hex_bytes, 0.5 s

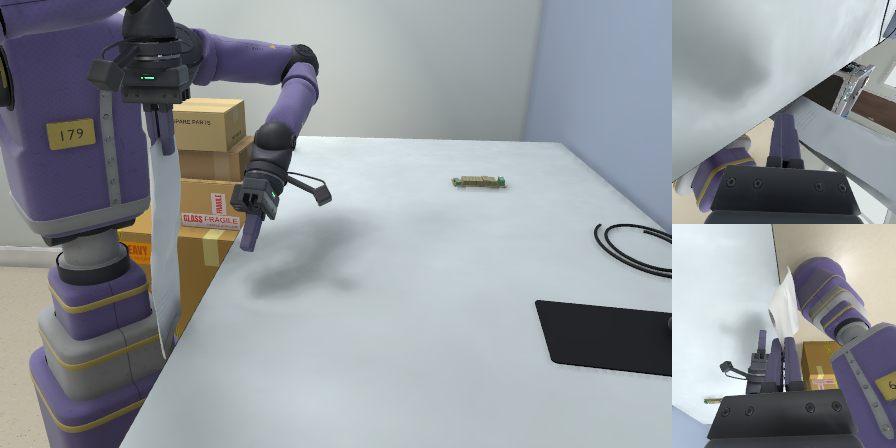R -210 178 649, 0 100 0, -100 0 6, 2. L -130 355 745, -19 71 -68, -19 -70 -69, 0. Camera 1176, 0 40 92, 100 -1 0

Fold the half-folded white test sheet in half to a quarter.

7FC3D49B2A2D8007FEFF58037FD7FE800800800FED
